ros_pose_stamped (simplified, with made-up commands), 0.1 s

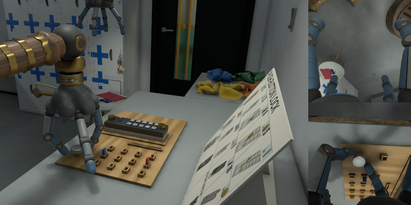R 596 -154 36, 0 0 -100, 84 54 0, 42, tips 0 -31 179, 146 0 157, 0 31 179, -146 0 157. L 489 542 284, 0 0 -100, 0 -100 0, 195, tips 0 110 179, 110 0 179, 0 -110 179, -110 0 179. Camera 839 -767 402, -5 94 -34, 100 7 3
right_pose: {position: {x: 0.5955, y: -0.1541, z: 0.0359}, orientation: {x: -0.479, y: -0.878, z: 0.002, w: 0.002}}
right_gripper: {position: 0.0420}
right_thumb: {thumb_x: 0.0000, thumb_y: -0.0307, thumb_z: 0.1787}
right_index: {index_x: 0.1459, index_y: 0.0000, index_z: 0.1574}
right_middle: {middle_x: -0.0005, middle_y: 0.0309, middle_z: 0.1791}
right_ring: {ring_x: -0.1464, ring_y: -0.0002, ring_z: 0.1571}
left_pose: {position: {x: 0.4893, y: 0.5424, z: 0.2842}, orientation: {x: -1.000, y: 0.000, z: 0.001, w: 0.001}}
left_gripper: {position: 0.1954}
left_thumb: {thumb_x: 0.0000, thumb_y: 0.1098, thumb_z: 0.1788}
left_index: {index_x: 0.1099, index_y: 0.0000, index_z: 0.1788}
left_middle: {middle_x: 0.0000, middle_y: -0.1099, middle_z: 0.1788}
left_ring: {ring_x: -0.1099, ring_y: 0.0000, ring_z: 0.1788}

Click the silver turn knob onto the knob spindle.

right_gripper: {position: 0.0349}
right_thumb: {thumb_x: 0.0000, thumb_y: -0.0257, thumb_z: 0.1787}
right_middle: {middle_x: -0.0005, middle_y: 0.0249, middle_z: 0.1792}
right_ring: {ring_x: -0.1464, ring_y: -0.0002, ring_z: 0.1577}
left_pose: {position: {x: 0.4894, y: 0.5424, z: 0.2841}, orientation: {x: -1.000, y: 0.000, z: 0.001, w: 0.000}}
